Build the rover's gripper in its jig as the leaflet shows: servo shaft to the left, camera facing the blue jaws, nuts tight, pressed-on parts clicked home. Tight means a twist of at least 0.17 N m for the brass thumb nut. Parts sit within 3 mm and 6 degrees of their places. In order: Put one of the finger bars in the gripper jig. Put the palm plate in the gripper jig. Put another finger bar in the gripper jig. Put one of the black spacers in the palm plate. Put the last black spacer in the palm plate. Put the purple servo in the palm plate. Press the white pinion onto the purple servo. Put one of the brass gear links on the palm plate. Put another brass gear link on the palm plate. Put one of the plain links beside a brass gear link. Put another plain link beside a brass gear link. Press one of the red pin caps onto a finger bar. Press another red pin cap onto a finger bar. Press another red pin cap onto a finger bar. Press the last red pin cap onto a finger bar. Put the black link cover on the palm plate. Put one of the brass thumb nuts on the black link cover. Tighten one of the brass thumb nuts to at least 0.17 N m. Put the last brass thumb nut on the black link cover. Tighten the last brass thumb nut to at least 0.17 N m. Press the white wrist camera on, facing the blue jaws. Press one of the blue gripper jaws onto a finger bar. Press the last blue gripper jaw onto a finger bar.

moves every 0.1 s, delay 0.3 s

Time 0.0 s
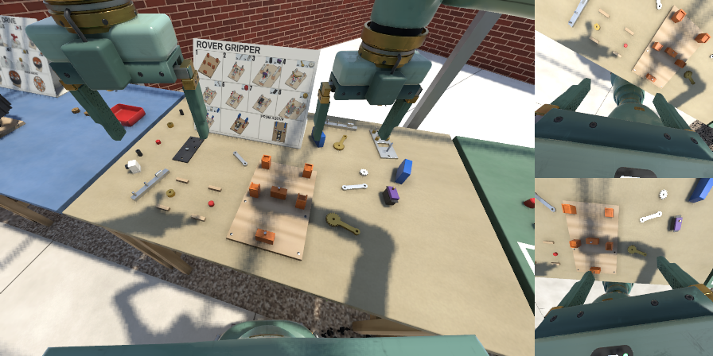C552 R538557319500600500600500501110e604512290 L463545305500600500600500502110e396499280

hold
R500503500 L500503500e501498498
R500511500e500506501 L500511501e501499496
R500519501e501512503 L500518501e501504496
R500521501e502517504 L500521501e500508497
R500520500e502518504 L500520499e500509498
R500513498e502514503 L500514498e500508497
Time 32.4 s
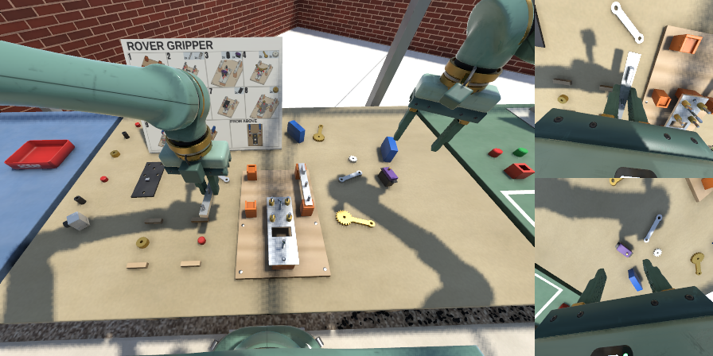C552 R583572331500600500413500549065e624529273 L472590313499600499600501496015e405515293

L520508507
L507512503
L500508501
hold
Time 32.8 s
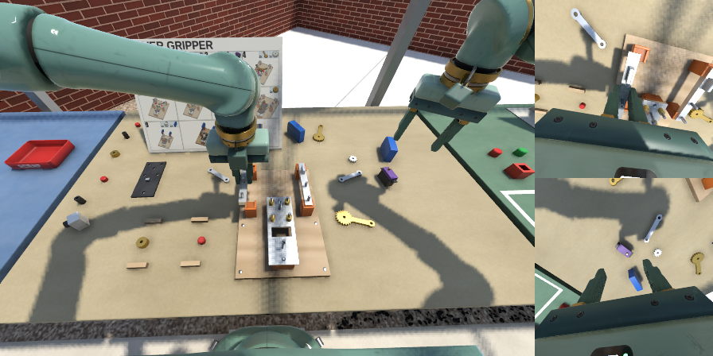C552 R583572331500600500413500549065e624529273 L489589319500600499600500502015e422515300

hold
hold
hold
L500501500
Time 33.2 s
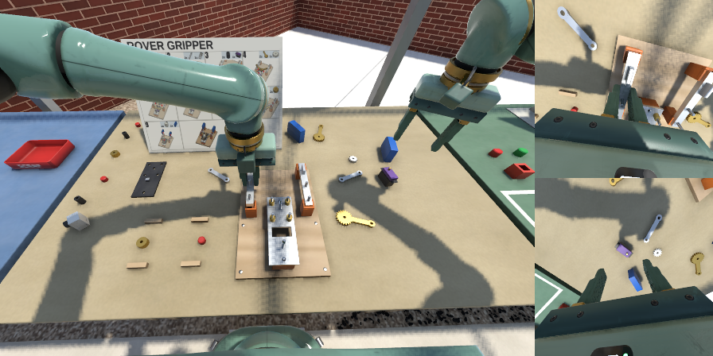C552 R583572331500600500413500549065e625529273 L491593320500600500600500502015e424517301

L500502500
L501503499
L501504499501499500500
L500505499
L500506499500500500500
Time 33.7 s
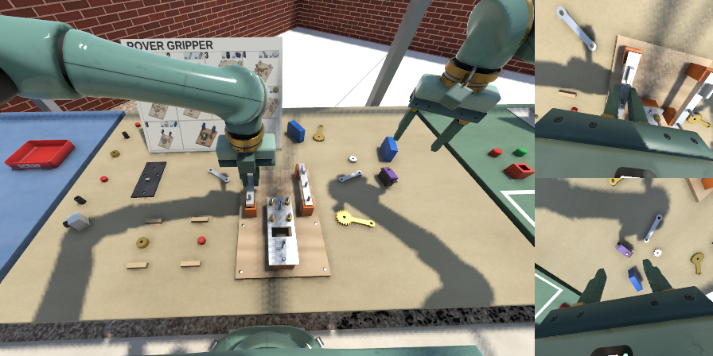C552 R583572331500600500413500549065e625529273 L491593320500600500600500502015e424518301

L500504500
hold
hold
L500501500500500500514
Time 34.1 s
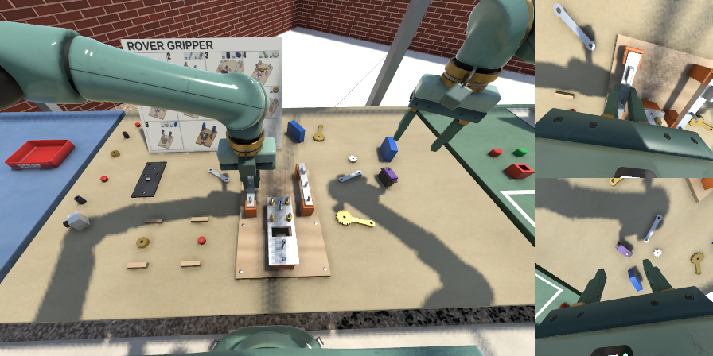C552 R583572331500600500413500549065e625529273 L491595320500600500600500503015e424519301

L500501500500500500508
hold
L500500499
hold
hold
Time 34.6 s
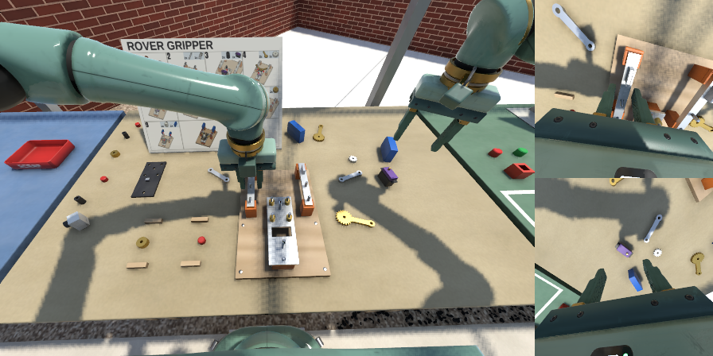C552 R583572331500600500413500549065e624529273 L491596320500600500600500503023e424519301

hold
L500490499
L500480499
L499470499
L495467499
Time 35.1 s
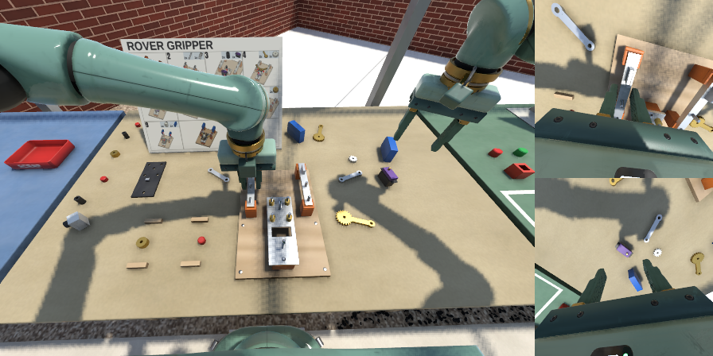C552 R583572331500600500413500549065e625529273 L491596319500600500600500503023e424519301

L480474498
L462486496500500500505
L449497496
L445504496
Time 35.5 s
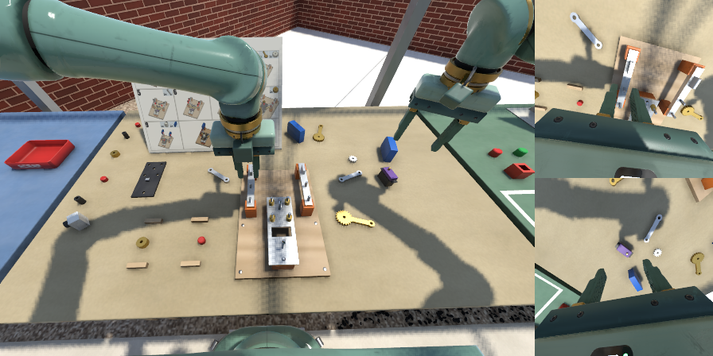C552 R583572331500600500413500549065e624529273 L489583319500600500600500503023e423512299

L446508497
L445509498
L444509498
L444508498
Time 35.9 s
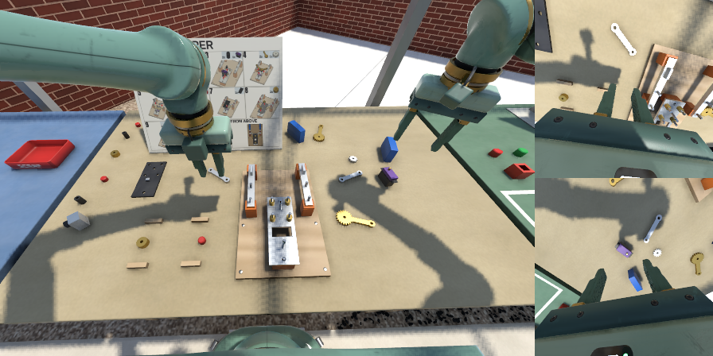C552 R583572331500600500413500549065e625529273 L468582318501600501600499503028e405512292

L445507497
L444507497
L443507497
L443507496500500501505
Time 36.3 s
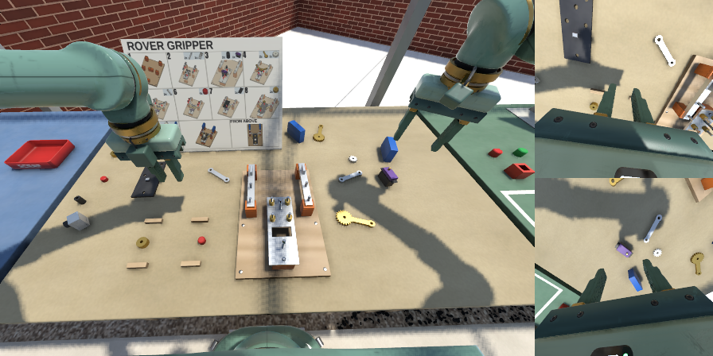C552 R583572331500600500413500549065e625529273 L444586318501600500600499503028e386518280

L443507496
L443508496
L442509497
L441509499
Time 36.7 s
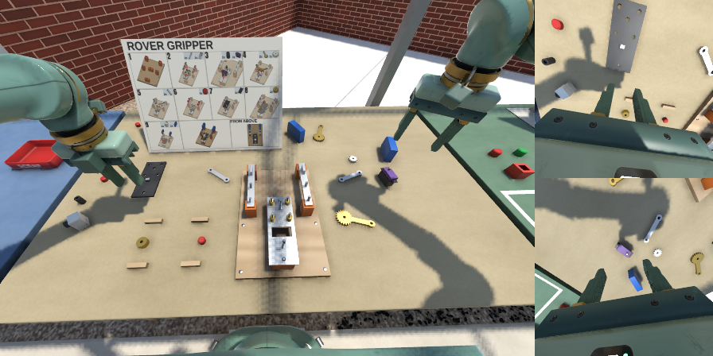C552 R583572331500600500413500549065e625529273 L420589317501600501600499502033e372524264

L444509498
L450509497499500501503
L464511499
L478512500500500501496
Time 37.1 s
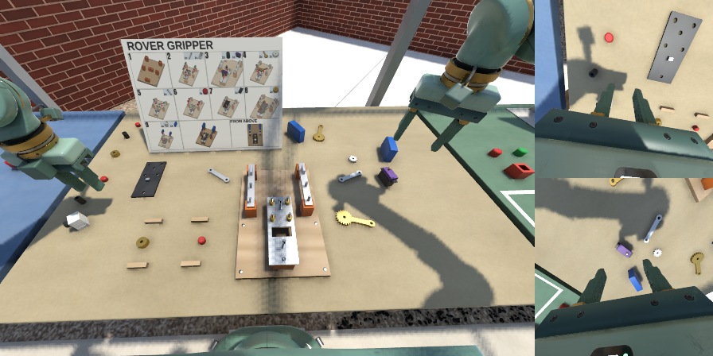C552 R583572331500600500413500549065e625529273 L395592316501600500600499502033e366531251

L491507500
L497502500
hold
hold
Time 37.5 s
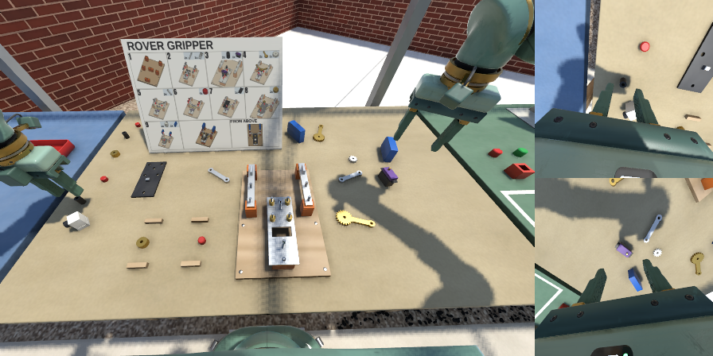C552 R583572331500600500413500549065e625529273 L381597316501600500600499502032e364534246

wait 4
L501499499
hold
hold
hold
L500508500
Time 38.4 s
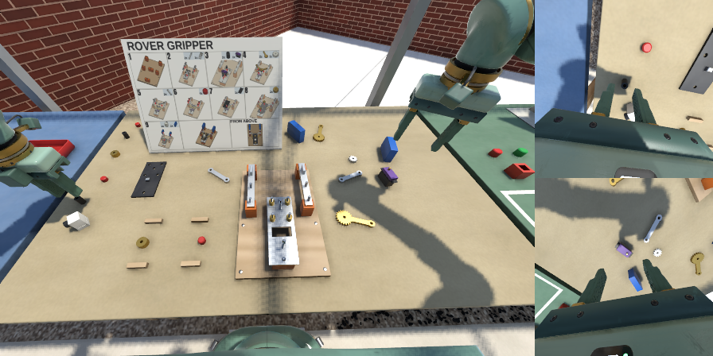C552 R583572331500600500413500549065e625529273 L381597316500600500600500502032e364534246

L500515500
L501516500
L501512500
L501507500
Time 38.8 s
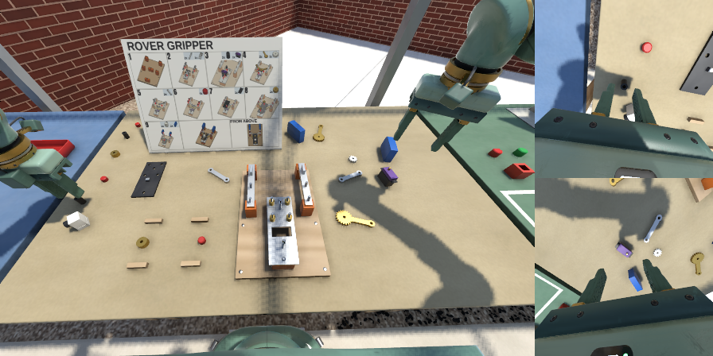C552 R583572331500600500413500549065e625529273 L381600316500600500600500502032e364534246

hold
hold
L500499499500500500468
hold
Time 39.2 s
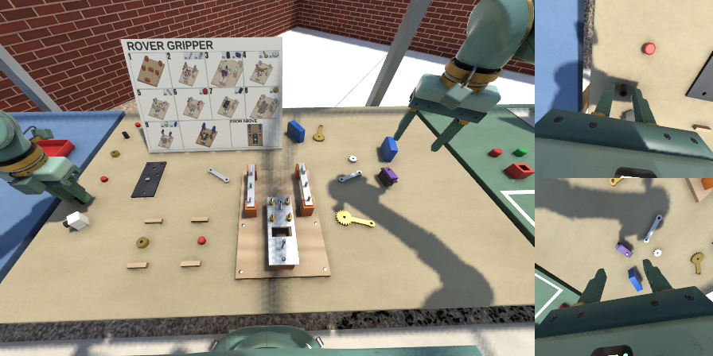C552 R583572331500600500413500549065e625529273 L382604316500600500600500502032e364535247

hold
hold
L500498500
L500491500
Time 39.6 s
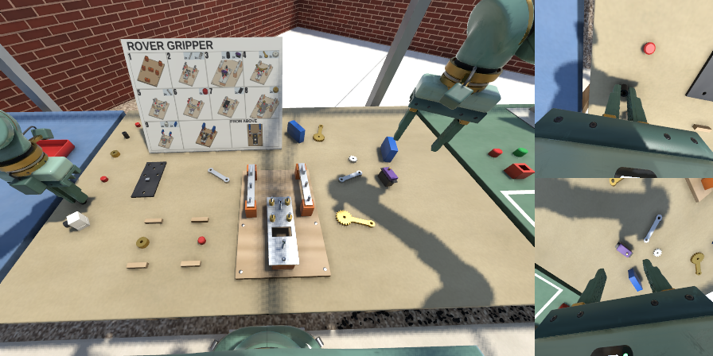C552 R583572331500600500413500549065e625529273 L382604316500600500600500502013e364535247

L500484500
L500482500
L500485500
L500491500
hold
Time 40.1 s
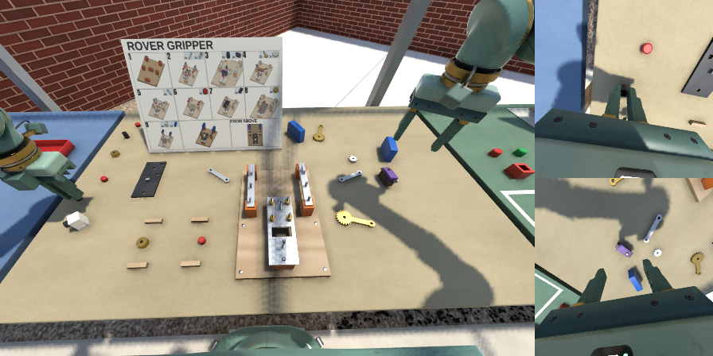C552 R583572331500600500413500549065e625529273 L382600316500600500600500502013e364535246

hold
hold
L514493498
L529487497e501492505
L541487495e503490509
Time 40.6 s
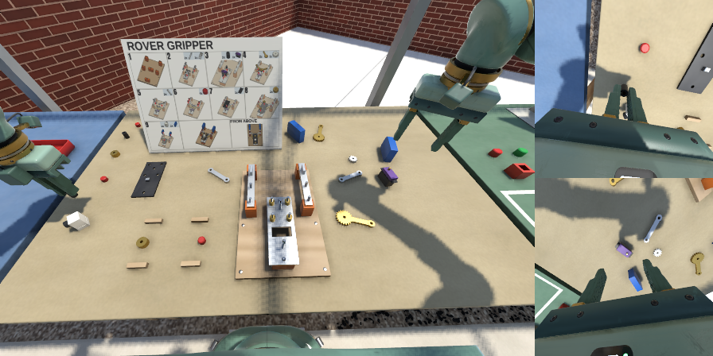C552 R583572331500600500413500549065e625529273 L382596316500600500600500502013e364534246

L549490494
L552492494
L551493494
L551492494
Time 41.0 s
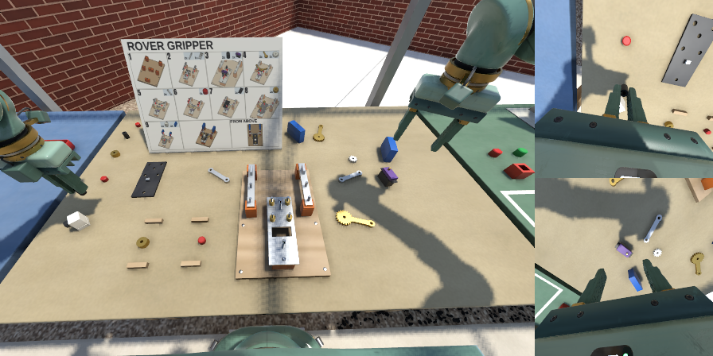C552 R583572331500600500413500549065e625529273 L393593315500600500600500502013e365532248

L551492495
L552493495e518483531
L552493495
L551493496
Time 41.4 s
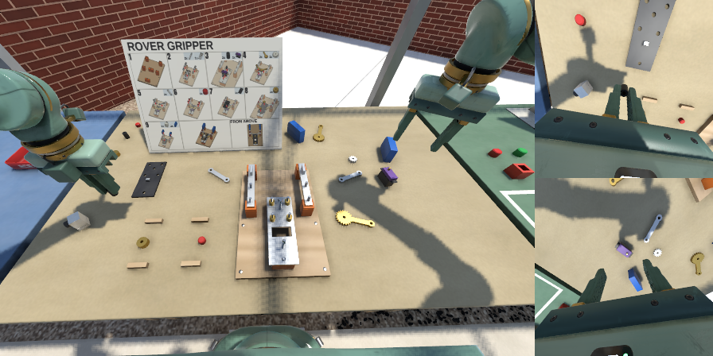C552 R583572331500600500413500549065e625529273 L415589312499600500600501502013e368528258

L551493496
L551492496
L551491496
L552491495
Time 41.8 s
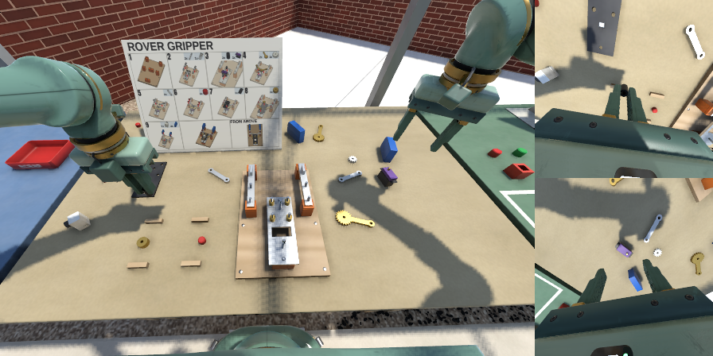C552 R583572331500600500413500549065e624529273 L437587310499600500600501502013e378521272

L553491494
L553491495
L554492495
L555492495
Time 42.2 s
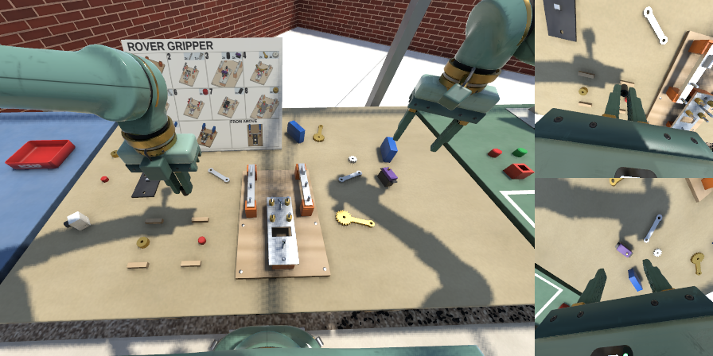C552 R583572331500600500413500549065e625529273 L459583308499600500600501502013e393514285

L555491495
L552492496
L549493496
L542496496
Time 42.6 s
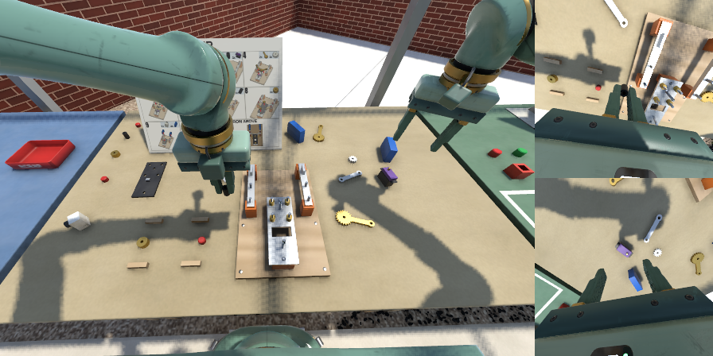C552 R583572331500600500413500549065e624529273 L483580306499600500600501502013e414507294

L534500496
L520508498
L507514500
L501510500
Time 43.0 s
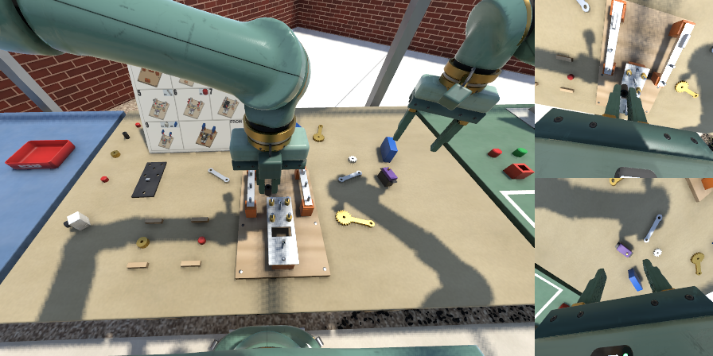C552 R583572331500600500413500549065e624529273 L503577304499600500600501502013e434504298

hold
hold
hold
L498501500
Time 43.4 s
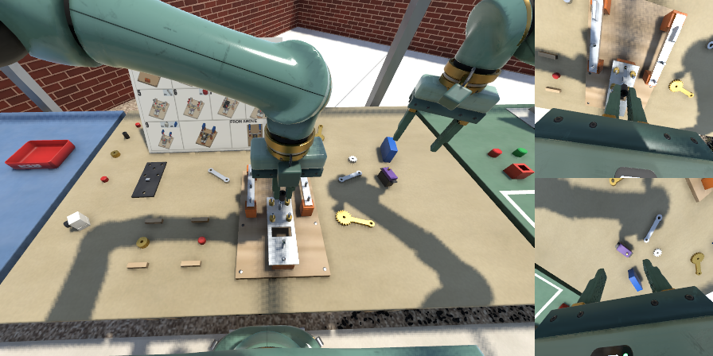C552 R583572331500600500413500549065e625529273 L508582303500600500600500502013e439507299

L497502501499500500500
L498505500
L500508500
L500511499
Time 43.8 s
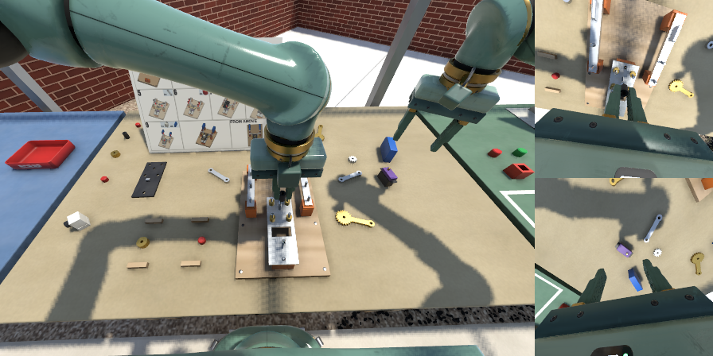C552 R583572331500600500413500549065e624529273 L508582303500600500600500502013e439507299

L500513499
L500513500
L500512500
L500513500
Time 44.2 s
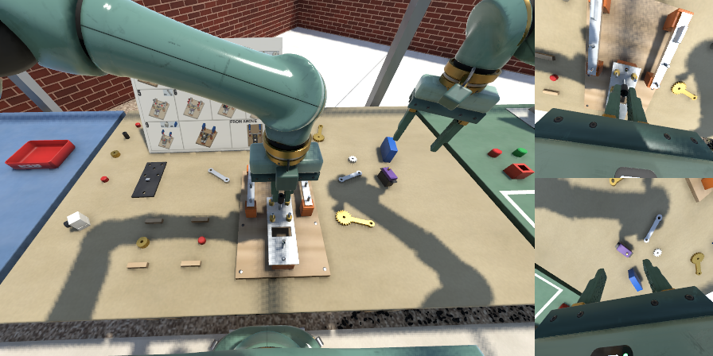C552 R583572331500600500413500549065e624529273 L508585303500600499600500502013e439509300

L500512499
L499506500
L499502499
hold
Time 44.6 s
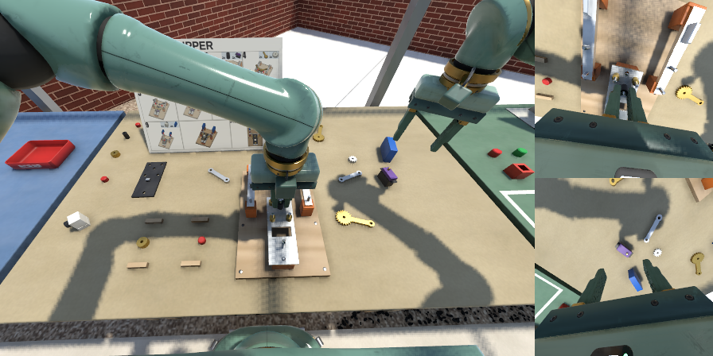C552 R583572331500600500413500549065e624529273 L508591304500600499600500502013e439513301

hold
L500501499500500500514
L500501499500500500508
hold
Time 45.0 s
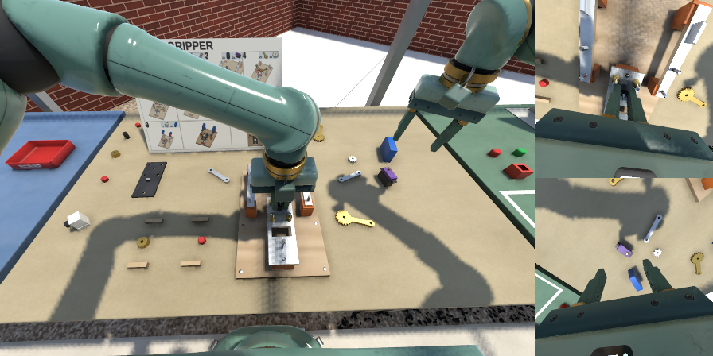C552 R583572331500600500413500549065e624529273 L508593304500600499600500502013e439514302

hold
hold
hold
L500488500
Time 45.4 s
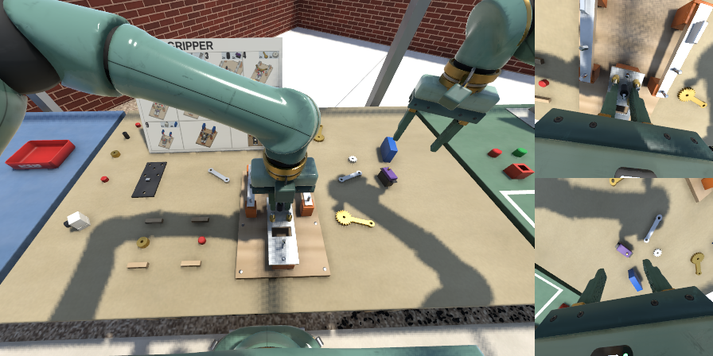C552 R583572331500600500413500549065e624529273 L508593304500600499600500502021e440514302

L499474500499501500500
L494462503499504500500
L486458508499508500504
L474469515498515501500
L463485521497522501500
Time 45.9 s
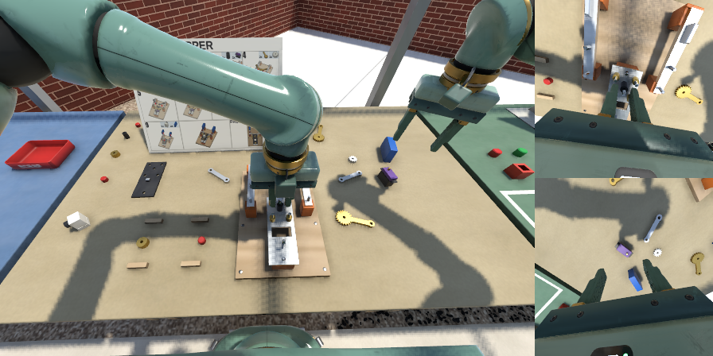C552 R583572331500600500413500549065e624529273 L507588304500600499600500502021e439511300

L457494524496526501500e463518501
L455498524497526501500e466519499
L454500524497526502500e468518497
L454500524497526502500
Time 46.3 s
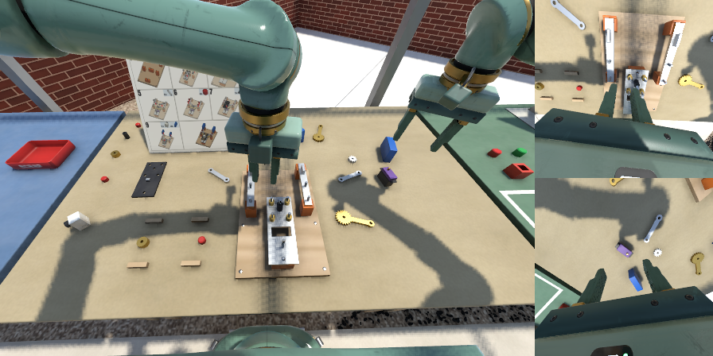C552 R583572331500600500413500549065e624529273 L497575310499600496598500480025e427508298

R500500499 L455501525497526503500
L455501526498526503500
L455502524498526503500
L455502523498526504504
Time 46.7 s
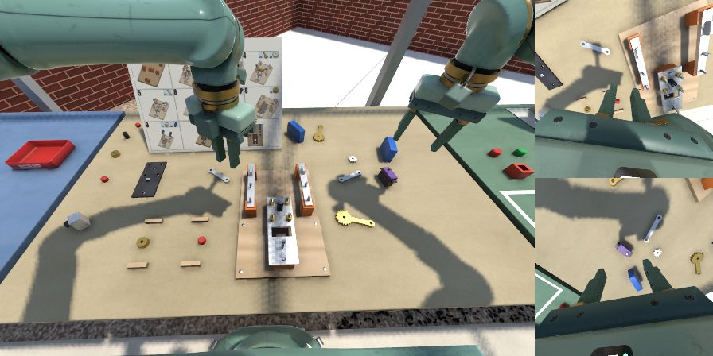C552 R583572331500600500413500549065e625529273 L478574321496600492583499444025e413516297

L456502524499526504500
L457501525499526504500
L455500526499526504500
L455500526499526504500
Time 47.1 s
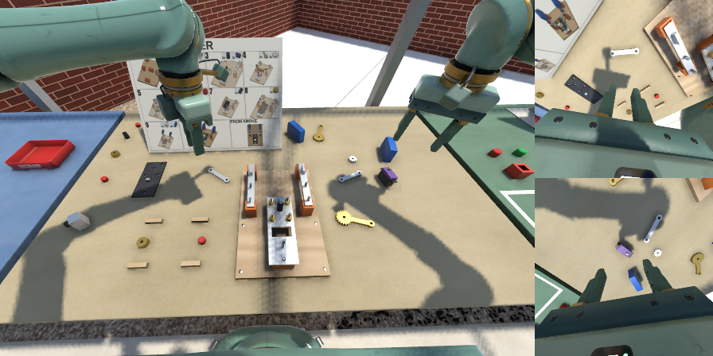C552 R583572331500600500413500549065e625529273 L459575332489599492555499417029e405521295

L455501526500526504500
L455501527501526504500
L455501527501526504500e492522497
L455500526501526504500
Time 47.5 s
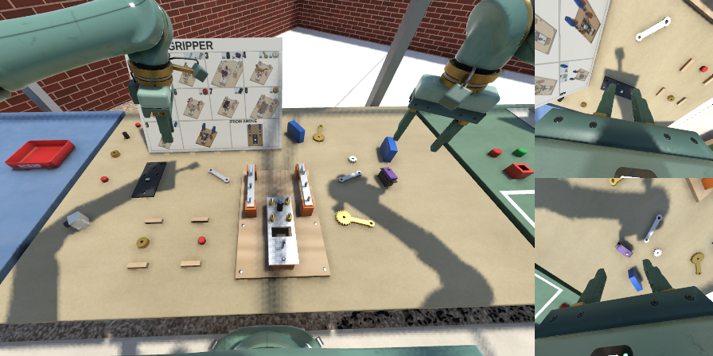C552 R583572331500600500413500549065e625529273 L440575343482598496519499402029e400527293

L455501526501526504500
L456500527502526504504
L456500527503526504500
L456499526503525504500
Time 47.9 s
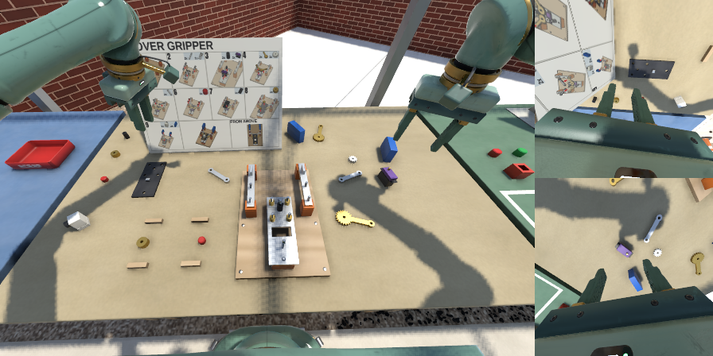C552 R583572331500600500413500549065e625529273 L421575355477597504480500402029e396535292

L456500527503525504500
L458504528503526504500
L461517526503524503500
L465530522504521503500
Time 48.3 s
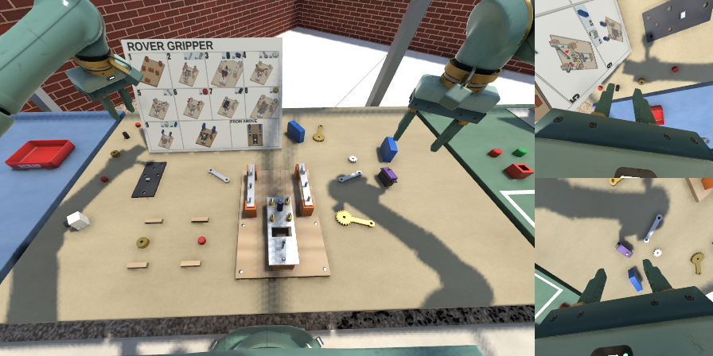C552 R583572331500600500413500549065e625529273 L402575367477596515445500417033e396541291

L476540515503515502503
L486544509502509502500
L494538505502505502500
L498527502502502501496
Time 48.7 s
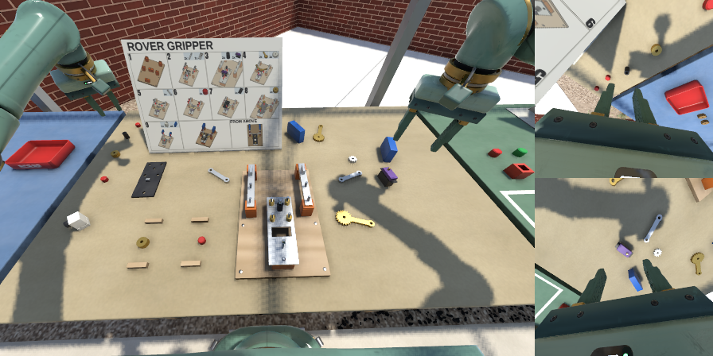C552 R583572331500600500413500549065e625529273 L385582378481595526419500441033e398544293

L499514500
hold
L500500500
hold
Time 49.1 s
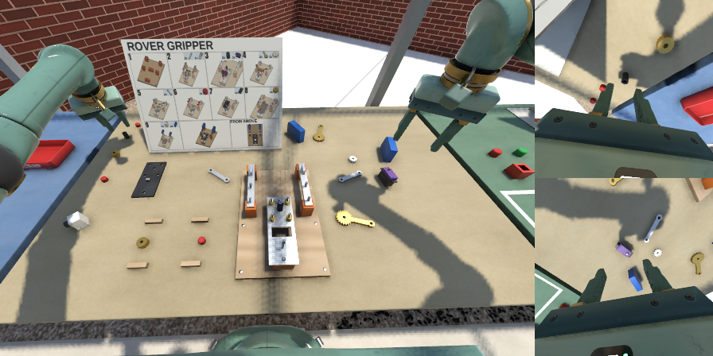C552 R583572331500600500413500549065e625529273 L382597381482594529414500448032e399550293

hold
hold
L500507500
L500514501
L500514501
